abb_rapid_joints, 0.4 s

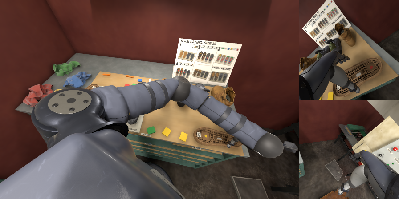R joints 74 91 -49 127 73 -91 57, 423 -422 364, 0 0 -100, 91 -42 0, 96, tips 15 -12 123, 21 106 124, 4 106 125, -13 107 122, -28 104 102. L joints 71 -5 -95 80 39 -103 118, 508 -88 97, 0 0 -100, -83 -55 0, 93, tips 15 8 124, 21 -99 126, 4 -101 126, -12 -102 121, -28 -100 105. Torso joints 800. Base. Head 45 53. Camera 103 52 642, 42 42 -80, 70 -71 0
T_ROB_R: MoveAbsJ [74.0,91.3,-49.2,126.7,73.0,-90.7,57.5], vmax, fine, tool0;
T_ROB_R: g_MoveTo 96.0;
T_ROB_R: Set_thumb [15.0,-12.0,123.1];
T_ROB_R: Set_index [21.1,105.7,124.2];
T_ROB_R: Set_middle [4.0,106.2,125.3];
T_ROB_R: Set_ring [-12.5,106.7,121.6];
T_ROB_R: Set_little [-28.1,104.4,102.2];
T_ROB_L: MoveAbsJ [70.5,-5.4,-94.5,79.9,39.1,-102.8,118.4], vmax, fine, tool0;
T_ROB_L: g_MoveTo 92.8;
T_ROB_L: Set_thumb [14.7,7.6,124.4];
T_ROB_L: Set_index [21.0,-99.1,126.3];
T_ROB_L: Set_middle [3.6,-101.3,125.9];
T_ROB_L: Set_ring [-12.4,-101.6,121.3];
T_ROB_L: Set_little [-27.7,-99.9,104.7];
Set_torso [799.8];
Set_base [0.0,0.0,0.0];
Set_head [44.7,53.4];

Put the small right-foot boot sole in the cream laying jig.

T_ROB_R: MoveAbsJ [74.0,91.3,-49.2,126.7,73.1,-90.6,57.4], vmax, fine, tool0;
T_ROB_R: Set_thumb [14.9,-11.9,123.1];
T_ROB_L: MoveAbsJ [69.8,-5.6,-94.9,79.2,38.5,-102.1,118.5], vmax, fine, tool0;
T_ROB_L: g_MoveTo 92.5;
T_ROB_L: Set_thumb [14.6,7.6,124.4];
T_ROB_L: Set_index [21.1,-101.3,125.5];
T_ROB_L: Set_ring [-12.4,-101.5,121.3];
T_ROB_L: Set_little [-28.0,-101.2,103.9];
